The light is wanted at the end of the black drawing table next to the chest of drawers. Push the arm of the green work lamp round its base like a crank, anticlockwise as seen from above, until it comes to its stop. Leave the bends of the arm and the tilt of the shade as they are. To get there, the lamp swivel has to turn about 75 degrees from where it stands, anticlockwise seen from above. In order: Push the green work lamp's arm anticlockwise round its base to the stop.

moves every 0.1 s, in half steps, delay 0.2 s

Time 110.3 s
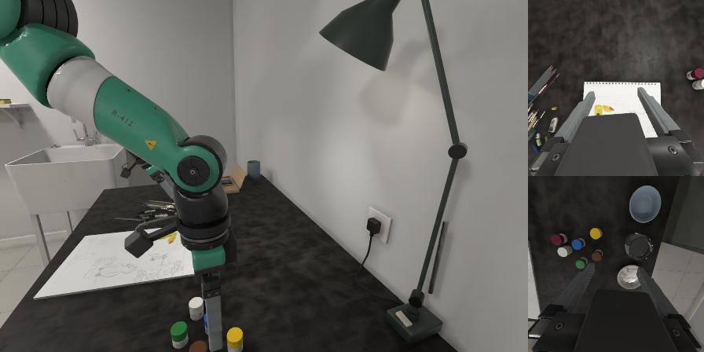C519 R485587319500600500534500406080e441482317 L435586430545588517534500406080e368487405

hold
B500500503
B501500512
B503500526
B504501539
B506501551
B506502562
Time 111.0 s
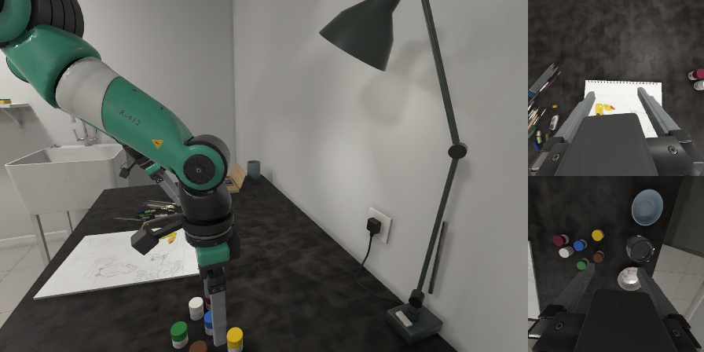C519 R486587322500600500537500407080e443482318 L433586431545588518537500407080e367487404

B507502571
B508502577
B509502581
B509502584
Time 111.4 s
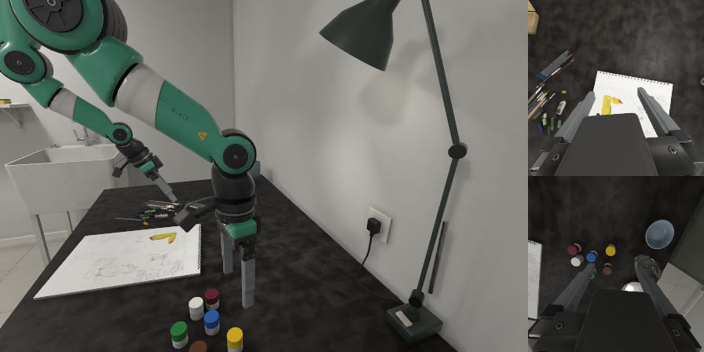C519 R494587339500600500552500415080e452482328 L424586438541588525551500414080e362487401

B508502584
B508502581
B508502576
B507501569
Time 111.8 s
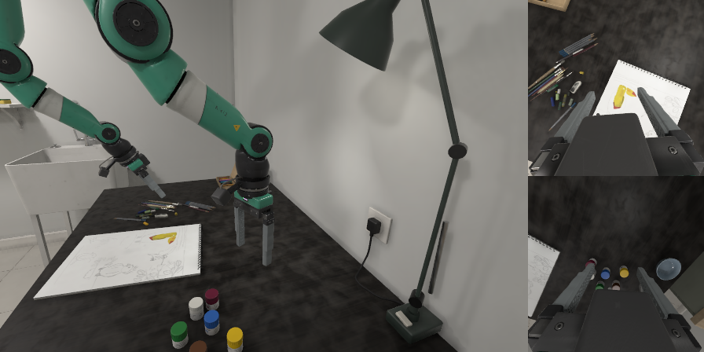C519 R499587364500600500570500429080e461482344 L409586445534588534570500428080e357487394

B506501561
B505501550
B504501538
B503501525
